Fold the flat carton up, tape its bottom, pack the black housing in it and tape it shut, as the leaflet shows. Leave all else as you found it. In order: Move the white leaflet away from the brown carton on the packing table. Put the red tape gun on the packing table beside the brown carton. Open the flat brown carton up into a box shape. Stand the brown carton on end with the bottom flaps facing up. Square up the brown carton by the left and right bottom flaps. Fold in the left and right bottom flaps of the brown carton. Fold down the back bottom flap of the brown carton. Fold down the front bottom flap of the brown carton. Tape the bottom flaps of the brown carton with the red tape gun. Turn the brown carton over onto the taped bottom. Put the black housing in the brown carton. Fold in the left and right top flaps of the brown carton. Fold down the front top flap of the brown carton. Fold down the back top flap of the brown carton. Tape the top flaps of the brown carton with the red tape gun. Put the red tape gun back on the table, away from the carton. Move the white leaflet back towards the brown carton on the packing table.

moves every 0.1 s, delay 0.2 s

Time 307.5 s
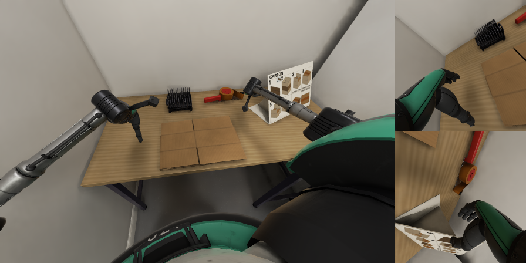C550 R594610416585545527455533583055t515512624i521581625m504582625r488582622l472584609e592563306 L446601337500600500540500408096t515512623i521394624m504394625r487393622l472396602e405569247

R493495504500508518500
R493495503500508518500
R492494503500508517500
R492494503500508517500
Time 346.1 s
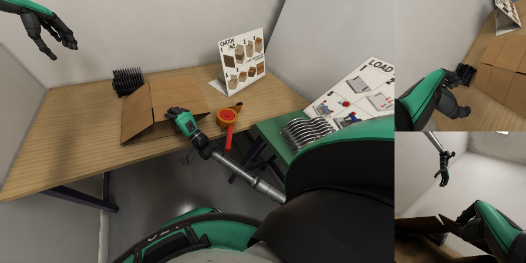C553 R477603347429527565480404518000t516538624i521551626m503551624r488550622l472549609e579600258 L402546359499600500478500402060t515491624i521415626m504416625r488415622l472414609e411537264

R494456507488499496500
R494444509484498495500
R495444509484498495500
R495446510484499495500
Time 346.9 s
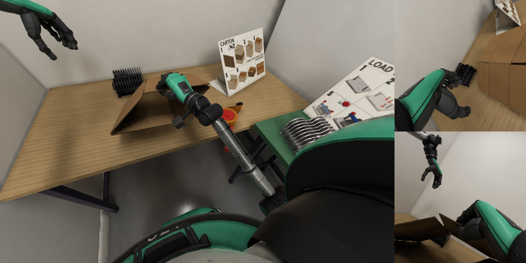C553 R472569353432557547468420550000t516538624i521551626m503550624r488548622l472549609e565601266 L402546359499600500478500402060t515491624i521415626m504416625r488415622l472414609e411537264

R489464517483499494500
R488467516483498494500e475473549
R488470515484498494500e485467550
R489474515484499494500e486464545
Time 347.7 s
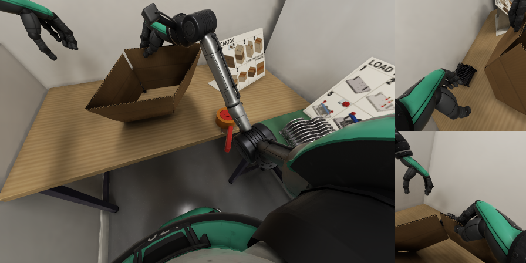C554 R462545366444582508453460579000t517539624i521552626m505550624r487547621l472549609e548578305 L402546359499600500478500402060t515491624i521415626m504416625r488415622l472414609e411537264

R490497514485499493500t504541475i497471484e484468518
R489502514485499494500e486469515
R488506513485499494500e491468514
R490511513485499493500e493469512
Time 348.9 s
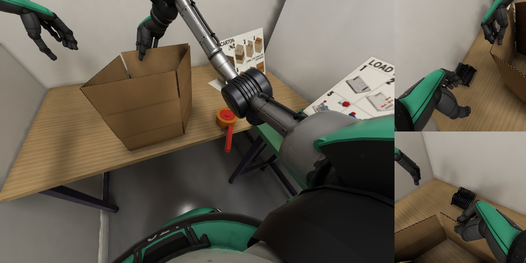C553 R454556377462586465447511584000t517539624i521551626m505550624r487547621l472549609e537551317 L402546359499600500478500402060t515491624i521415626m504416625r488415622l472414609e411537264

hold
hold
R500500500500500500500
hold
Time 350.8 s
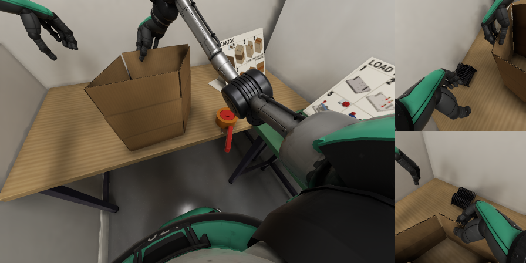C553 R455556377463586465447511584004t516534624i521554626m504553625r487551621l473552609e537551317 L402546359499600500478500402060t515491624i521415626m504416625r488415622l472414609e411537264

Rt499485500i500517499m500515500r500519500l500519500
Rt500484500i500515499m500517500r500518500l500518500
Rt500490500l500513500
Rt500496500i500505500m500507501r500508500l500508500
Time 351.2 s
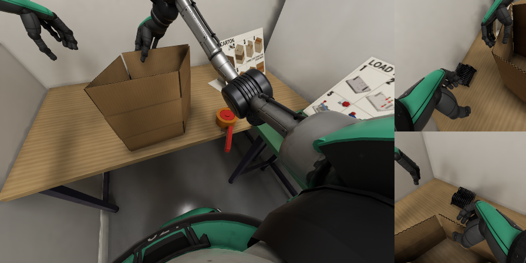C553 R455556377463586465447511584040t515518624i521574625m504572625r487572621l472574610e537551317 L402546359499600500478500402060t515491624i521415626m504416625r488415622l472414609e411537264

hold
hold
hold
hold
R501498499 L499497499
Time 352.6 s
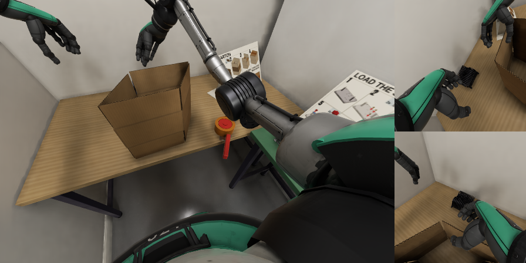C551 R453556380463586465447511584050t515514624i521579625m504579626r487580621l472582610e531549317 L400545362500600500478500402060t515491624i521415626m504416625r488415622l472414609e415533269

Le502500501
hold
hold
hold
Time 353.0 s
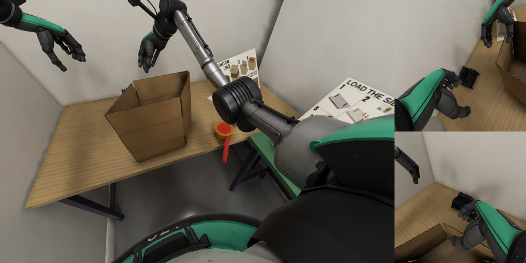C551 R453560381463586465447511584050t515514624i521579625m504579626r487580621l472582610e530551317 L400549364500600500478500402060t515491624i521415626m504416625r488415622l472414609e416536270

Li500499500
Lt500508500i500490498m500495499r500499500
Lt499523497i500474493m500481497r500489499l500494499
Lt500535490i500468489m500466490r500477496l499484494
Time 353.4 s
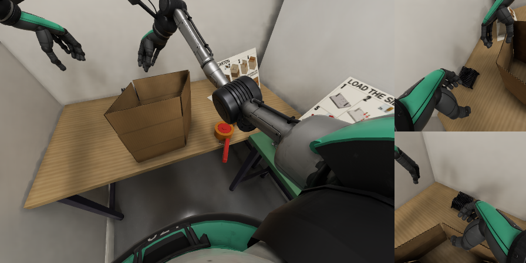C551 R453559381463586465447511584050t515514624i521579625m504579626r487580621l472582610e530551317 L400548364500600500478500402061t515491625i521414625m504415625r488415622l472414609e416536269

Lt498533485i500472487m500467487r500467489l499475486
Lt500523485i500480488m500474487r500470487l498471478
Lt500510491r500481490
Lt501504495m500494496r500489492l499489489
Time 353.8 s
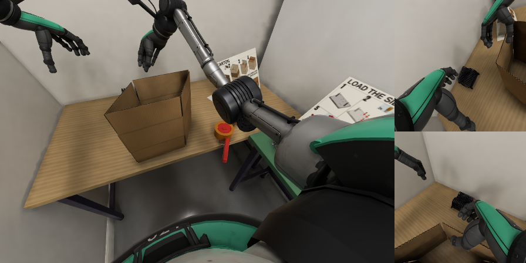C551 R453559381463586465447511584050t515514624i521579625m504579626r487580621l472582610e530551317 L400548364500600500478500402096t514530613i521378613m504379614r488385614l471392599e416536269

Lt501501498
R503499502502500501500t500497500i500503500m500504500r500503500l500503500 L504500502501502500500t501497503i500504503m500505504r500504504l501502502
R514496509509502502500t500491500i500509500m500509500r500509500l500508499 L517503508503508499500t500491508i500509508m500511509r500511509l502508508
R525493516515505503500t500486500i500514500m500514500r500514500l500512497e530519504 L530506512506514499500t500489509i500511509m500512509r500511509l502509510
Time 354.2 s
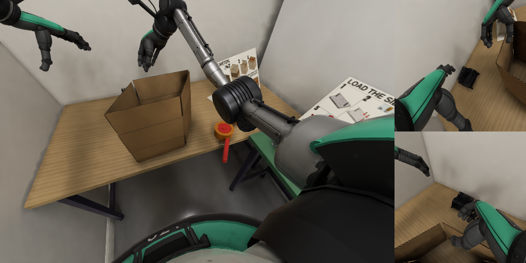C551 R453559382463586466447510584051t515514624i521580625m504580626r487581621l472583610e530551317 L400548364500600501477501403096t515535607i521372608m504371610r488371606l470376585e416536270

R531493521517506504500i500511500e538519504 L537507512507517500500t500490507i500512509m500512509r500512508l501507507
R532495523517507504500e533518501 L537507510507517501500t500493504i500513508m500512507r500511507l500508507
R531497522516509504500e527520496 L535506507506517501500t500495502i500513507m500512506r500511506l500511508
R531498521516510503500t500499500e526520494 L533506505505517501500t500496503i500512506m500512504r500511504l500510507
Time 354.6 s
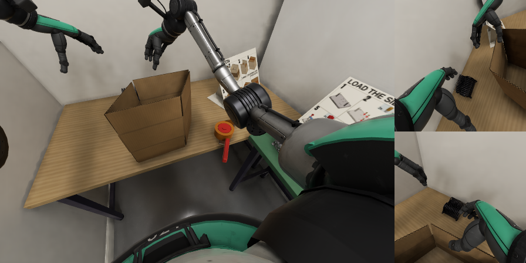C551 R462557389457589486452491587077t515501624i521593625m504593626r487594621l472595607e543559318 L412551368501600508459508409096t515524616i521384619m504385620r488385617l472386595e420540271

R534500521516511502500m500501500 L531505503505517502500t500495503i500511503m500511502r500511502l501510506
R540501519516509502500 L530505502504517502500t500493504i500509501m500506500r500506501l501507504
R547504514516502502500 L530504500504518502500t500491504m500505500r500505500l500505503
R551505507516496501500 L531504497503518502500t500488503i500503500m500505500r500504500
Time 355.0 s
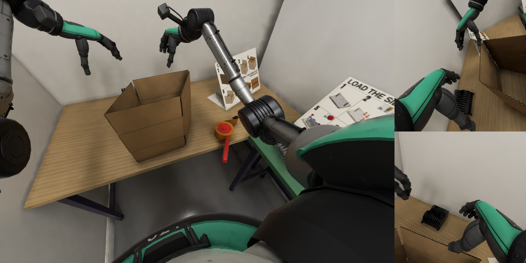C551 R476556400454588514466468589079t515499624i521594625m504594626r487595621l472595607e555567315 L425553371501599516438513422096t515517621i521401626m504400625r488400622l472399604e424542273

R549505499514490499500 L531504495503518503500t500488502i500502500r500504500
R544504490512486497500 L531504494502517503500t500493501l500502501
R540503480510484495500 L531504491501517503500t500499500i500501500
R539503472508484493500 L530503488501518503500t500493501i500504501m500502500e505502502
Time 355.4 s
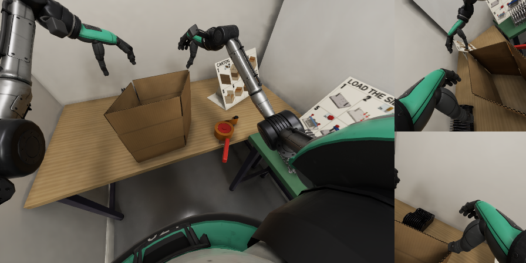C551 R496558402452583529460450577080t515499624i521594625m504594626r487595621l472595607e572574309 L438555370501598520420513442083t515503624i521405625m504405625r488404622l472402606e428544275

R540502467506485490500 L529503485500518502500t500498500i501500500m500501500e502503500
R540501463504485488500 L529503482499518502500t500496500i500502500m500501500e502503500
R538501461502485487500 L530504479499518503500t500502499i500498499m500499500e501506499
R536501459500486486500 L531503476498518503500e498504498
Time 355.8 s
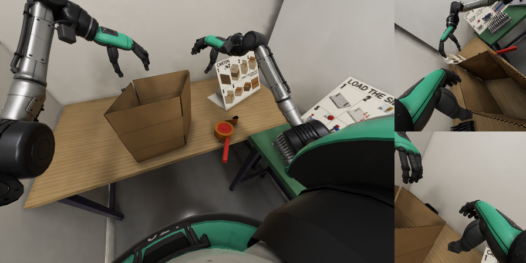C551 R513559391455585529439448560080t515499624i521594625m504594626r487595621l472595607e589574301 L451557365503598520407510464078t515499625i521407626m504407625r488405622l472404607e430545275

R532501458498486485500 L531503473497517503500i500498500e495503498
R529500457496487485500 L531502470496517502500e493500498
R527501457494488485500 L531501467495517502500e492498497
R526502457493488485500 L530501464494516502500e491496498
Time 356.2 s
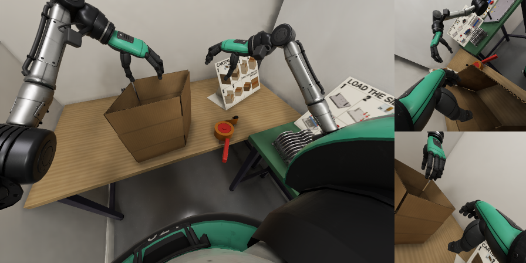C551 R528560374468592523420461545080t515499624i521594625m504594626r487595621l472595607e602569294 L464558355502599517401504489080t515501624i521405625m504406625r488405622l472404607e428547274

R523502457492488485500 L530503461493516503500e489494497
R521502458490489485500 L529506459492515503500e488493496
R519502460489490485500e515480493 L528507457492514502500e486492496
R516502465490492487500e513482494 L524506460492511501500e488492496
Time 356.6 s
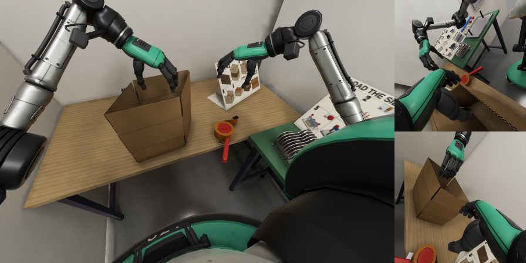C551 R539561356485598511407482533080t515499624i521594625m504594626r487595621l472595607e610563289 L477560339501600509401500513080t515501624i521405625m504406625r488405622l472404607e424545273

R509502479494495492500 L513504475495506501500e492495497
R503500492
R501500499498500499500
hold
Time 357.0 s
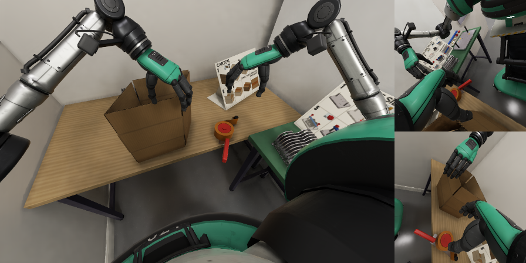C551 R544562344499600501403499525080t515499624i521594625m504594626r487595621l472595607e613559287 L485562326499600501403499526080t515501624i521405625m504406625r488405622l472404607e420543272

hold
hold
L501499499
hold
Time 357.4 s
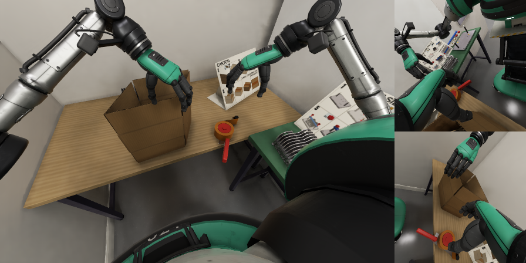C551 R545562344500600500403500525080t515499624i521594625m504594626r487595621l472595607e613559287 L485562326500600500403499525080t515501624i521405625m504406625r488405622l472404607e421543271

hold
hold
B503502502
B509506506
B517511510
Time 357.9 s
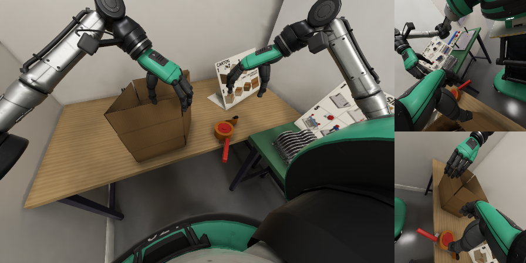C551 R545561344500600500403500525080t515499624i521594625m504594626r487595621l472595607e613559288 L485562326499600500403499525080t515501624i521405625m504406625r488405622l472404607e420543272

B525516515
L495501503 B531521519
B535524522
B537525523
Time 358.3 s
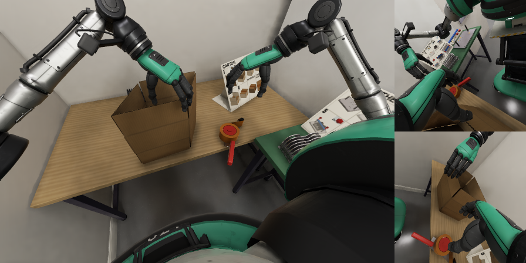C551 R545561344499600500403499525080t515499624i521594625m504594626r487595621l472595607e610559290 L485562326499600501403499525080t515501624i521405625m504406625r488405622l472404607e418543273

B537525523
B536525522
B532522520
B527518517
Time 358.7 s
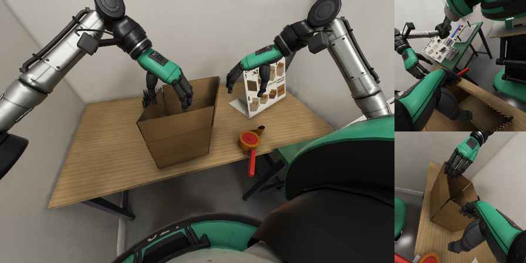C551 R545562344500600499403500525080t515499624i521594625m504594626r487595621l472595607e613559287 L485562326500600500403500525080t515501624i521405625m504406625r488405622l472404607e421543271

B520513513
R503499498 L503499498500500500500 B512508507
hold
hold
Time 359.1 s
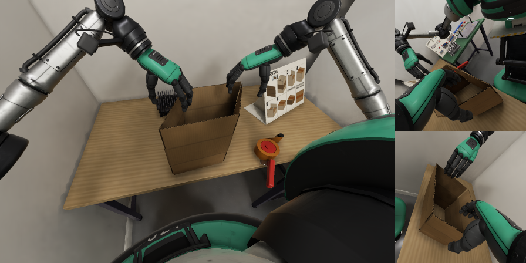C551 R545562344500600499403500525080t515499624i521594625m504594626r487595621l472595607e614558287 L485562326500600500403500525080t515501624i521405625m504406625r488405622l472404607e421543271

hold
hold
L498500501
hold
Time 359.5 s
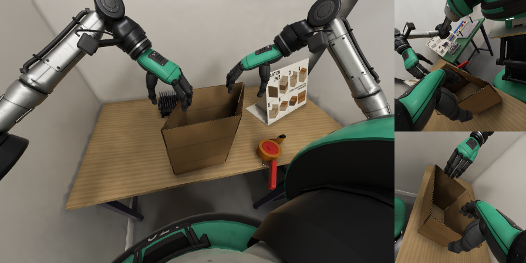C551 R545561344500600500403500525080t515499624i521594625m504594626r487595621l472595607e613559288 L485562326500600500403500525080t515501624i521405625m504406625r488405622l472404607e420543272

hold
hold
R501510499 L502510498
R501521500 L502522499
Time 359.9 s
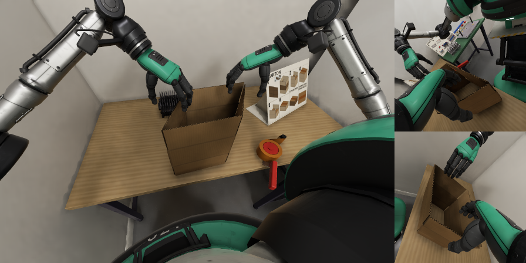C551 R545562344500600499403500525080t515499624i521594625m504594626r487595621l472595607e614559287 L485562326500600500403500525080t515501624i521405625m504406625r488405622l472404607e421543271

R500528500 L501528500
R500527500 L501526501
R501527499 L501526500
R502524499 L500524499
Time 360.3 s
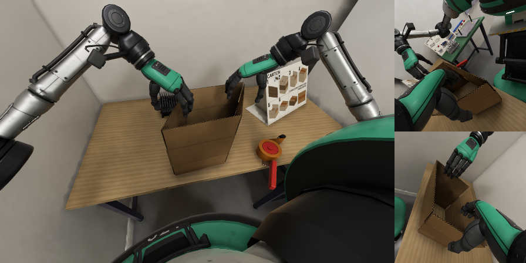C551 R545570344500600499403500525080t515499624i521594625m504594626r487595621l472595607e612565284 L486570326500600500403500525080t515501624i521405625m504406625r488405622l472404607e420548270

R502515499 L500515499
hold
R500500500
hold
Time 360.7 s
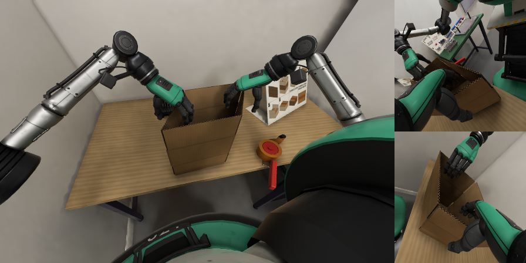C551 R546578344500600499403500525080t515499624i521594625m504594626r487595621l472595607e612569280 L486578326500600500403500525080t515501624i521405625m504406625r488405622l472404607e420552269

hold
hold
L499499500
hold
L499500501
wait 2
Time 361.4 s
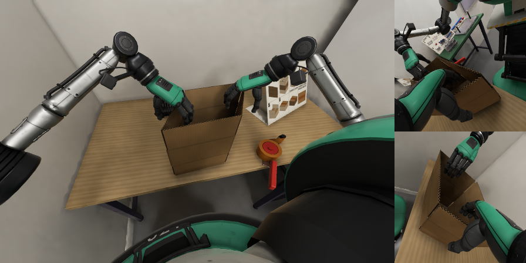C551 R546578344500600499403500525080t515499624i521594625m504594626r487595621l472595607e612569281 L486578326500600500403500525080t515501624i521405625m504406625r488405622l472404607e420552269

hold
Rt500506500i500495500m500496500r500494500l500488502 Lt500493500i500505500m500505500r500504500l500504502
hold
Rt500505500i500495500m500495500r500495500l500490501 Lt500494500i500505500m500505500r500504500l500504502
Rt500505500i500495500m500495500r500495500l500493501 Lt500494500i500505500m500505500r500504500l500504501
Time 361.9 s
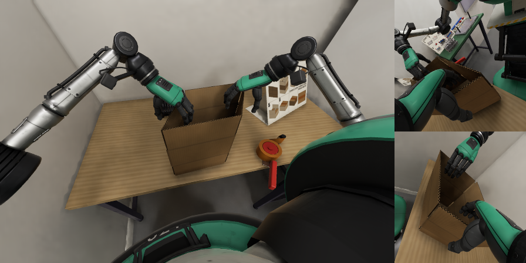C551 R546578344500600499403500525072t515504624i521590625m504591626r487590621l472585609e612569281 L486578326500600500403500525071t515496624i521409625m504410625r488408622l472407608e420552269

Rt500505500i500495500m500495500r500495500l500493501 Lt500494500i500505500m500505500r500504500l500504501
Rt500505500i500495500m500495500r500495500l500494500 Lt500495500i500505500m500505500r500504500l500504500
Rt500505500i500495500m500495500r500495500l500496500 Lt500495500i500505500m500505500r500504500l500501499
Rt500505500i500495500m500495500r500495500l500496500 Lt500496500i500505500m500505500r500505500l499499499
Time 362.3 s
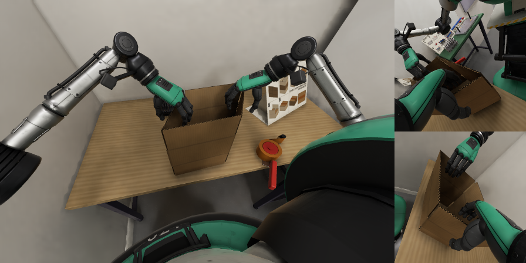C551 R546578344500600499403500525060t515509624i521584625m504585626r487584621l472577609e612569281 L486578326500600500403500525059t515489624i521415625m504416625r488413622l473416610e420552269

Rt500504500i500495500m500495500r500495500l500495500 Lt500496500i500505500m500505500r500505500l499497498
Rt500504500i500495500m500494500r500495500l500495500 Lt500496500i500505500m500505500r500505500l499496498
Rt500504500i500495500m500494500r500495500l500495500 Lt500496500i500505500m500505500r500505500l499496498
Rt500504500i500495500m500494500r500495500l500495500 Lt500496500i500505500m500505500r500505500l499492498
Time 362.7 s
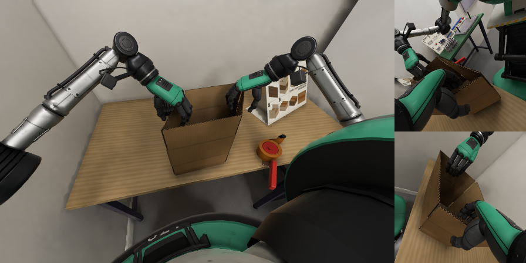C551 R546578344500600499403500525050t515514624i521578625m504580626r487578621l472572609e612569281 L486578326500600500403500525049t515485624i521421625m504421625r488418622l473418611e420552269

Rt500504500i500495500m500494500r500495500l500495500 Lt500497500i500505500m500505500r500505500
Rt500504500i500495500m500494500r500495500l500494500 Lt500497500i500505500m500505500r500505500
Rt500505500i500495500m500494500r500495500l500494500 Lt500497500i500505500m500505500r500505500
Rt500505500i500495500m500494500r500495500l500494500 Lt500497500i500505500m500505500r500506500
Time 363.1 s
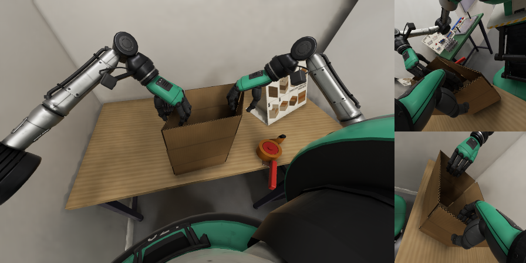C551 R546578344500600499403500525038t515519624i521572625m504572626r487572621l472565609e612569281 L486578326500600500403500525038t515481624i521428625m504428625r488424622l473411609e420552269

Rt500505500i500495500m500494500r500495500l500494500 Lt500497500i500505500m500505500r500506500
Rt500505500i500495500m500494500r500495500l500494500 Lt500497500i500505500m500505500r500506500
Rt500505500i500495500m500494500r500495500l500495500 Lt500497500i500505500m500505500r500506500
Rt500505500i500495500m500494500r500495500 Lt500497500i500505500m500505500r500506500
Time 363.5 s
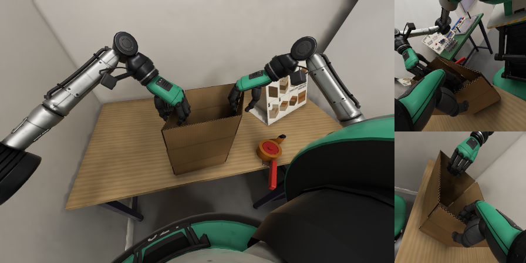C551 R546578344500600499403500525025t515525624i521565625m504564626r487566621l472557609e612569281 L486578326500600500403500525028t515477624i521434625m504434625r488432622l472410609e420552269

Rt500505500i500495500m500494500r500495500 Lt500497500i500505500m500505500r500506500
Rt500505500i500495500m500494499r500495500 Lt500497500i500505500m500505500r500506500
Rt500505500i500494500m500494499r500495500 Lt500496500i500505500m500505500r500506500
Rt500505500i500494500m500495500r500495500 Lt500496500i500506500m500505500r500506500
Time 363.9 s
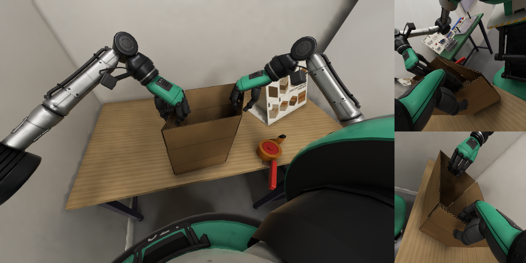C551 R546578344500600499403500525010t515532624i521558626m504555626r487558622l472553609e612569281 L486578326500600500403500525017t515473624i521441626m504441625r488440622l472410609e420552269

Rt500505500i500494500m500497500r500495500 Lt500496500i500506500m500505500r500506500
Rt499505500m500499500r500496500 Lt499496500i500505500m500505500r500505499
Rt500509497i500495497m500497498r500494500l500496500 Lt499496500
Rt503525489i499487494m501492496r500495500 Lt500496500
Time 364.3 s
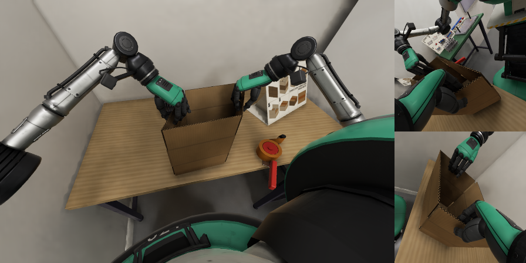C551 R546578344500600499403500525001t515536625i521552626m504552626r487552622l472553609e612569281 L486578326500600500403500525006t515468624i521447626m504447626r488448622l472410609e420552269

Rt505538478i498480489m501488493r501494497 Lt500496500
Rt506541475i498478488m501487493r502492496 Lt501500500i500502499r500502500
Rt506541475i498476487m501486492 Lt502484494i499511496m500505497
Rl501497499 Lt504468484i498519491m501510494r500504498l500501500
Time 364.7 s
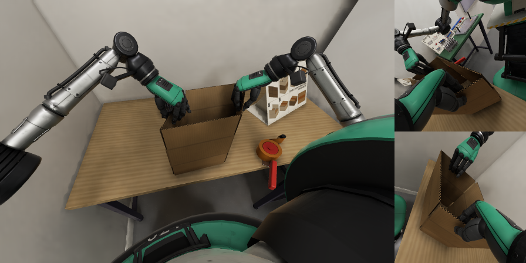C551 R546578344500600500403500525000t516539624i521551625m504551625r487550622l472550610e612569280 L486578326500600500403500525002t515466625i521449626m504449626r488449621l472410609e420552269

Rm501487493 Lt506458476i497523488m501513493r501506497l500502501
Li497523487r501507497l500502501
Ll501502501
Ll501501500
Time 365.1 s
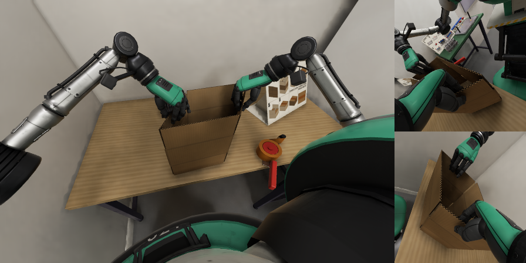C551 R546578344500600499403500525000t516539624i520551625m505550625r487549622l472548609e612569281 L486578326500600500403500525000t515464624i521452625m504450625r488449622l472411609e420552269

Li497522488
hold
Lr501507496l500501500
R500499501501497500500 L501499500500495500500
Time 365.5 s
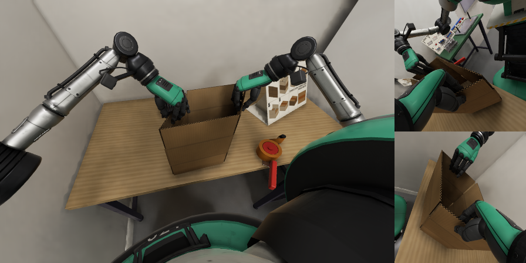C551 R545578344500600499403500524000t516539624i520551625m505550625r487549622l472548609e612569281 L486578326500600500403500526000t515464624i521452625m503450625r487449622l472413610e420552269

R502497502501489500500 L504497502500488500500
R504496503500484500500 L506496504500483500500
R506496504500482500500 L506496504500481500500
R506497504500482500500 L505497504501480500500e490499494
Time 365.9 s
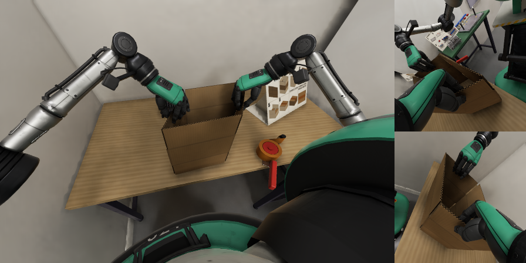C551 R546578345500600500401500511000t516539624i520551625m505550625r488549622l472548609e612567283 L487577327500600500401500512000t514464624i521452625m503450625r487449621l472414610e419552268

R506498504500481500500 L505497505501480500500e490498495
R506498505500481500500 L505497505500480500500
R506499506500482500500 L505499506500480500500
R506499507500482500500e495489514 L506498507501480500500
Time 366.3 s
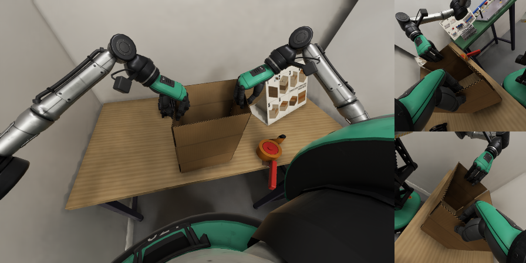C551 R549577346500600500401500483000t516539624i520551625m505550625r488549622l472548609e610562289 L489576329500600500401500485000t514464624i521452625m503450625r487449621l472414610e416552266

R506501506500482500500e496486514 L506500507500480500500
R505501506501482499500e496486514 L506500506500481500500
R505501506501483499500t504540476l501500500e494489514 L506500506500482500500
R504500507500486500500e493492512 L505500506501484500500
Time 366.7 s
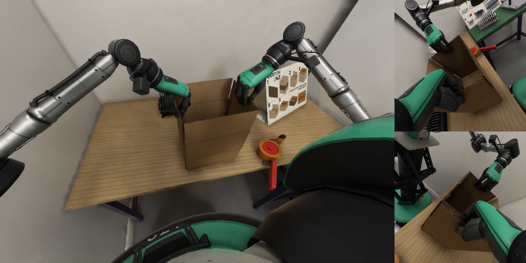C551 R551577349500600500409500458000t516539624i520551625m505550625r488549622l473547609e608558295 L492577332500600500409499458000t514464624i521452625m503450625r487448622l472414610e415552266

R504501506500489500500e494494510 L504501506501488500500
R503502505e497495506 L503502504500493500500
Re501495501 L501502502500498500500
R500500501500506500500 L500501501500504500500t507460477r502509496l501501500
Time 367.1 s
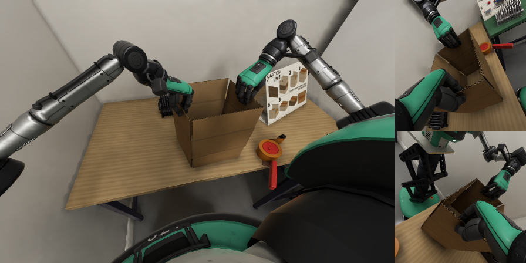C551 R553578352500600500418500443000t516539624i520551625m505550625r488548622l473548609e606555299 L494577334500600500417500444000t514464624i521453625m503450625r487448622l472414610e415551266

R498501499500513500500 L498502500500511500500
R497501498500518500500e516491486 L498501499500516500500
R497500498501519500500i498477488r501493496 L498500498500518500500
R498500499501515500500 L498499498500514500500
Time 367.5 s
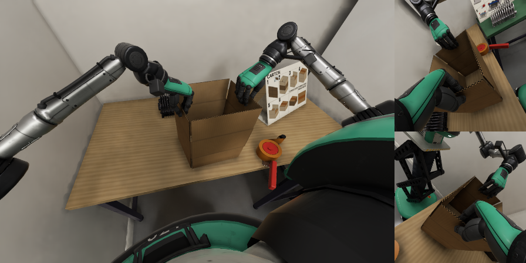C551 R552579352500600500409500459000t516539624i520551625m505550625r488549622l473548609e610552296 L493578335500600500409500459000t514464624i521452625m503450625r487449622l473415610e416552267

R499500500500508500500 L499499499500507500500
hold
hold
Rt503531485i498483492m500490495r502494497 L500500500500500500500t505469485i498517492m501509495r501507497l500501500
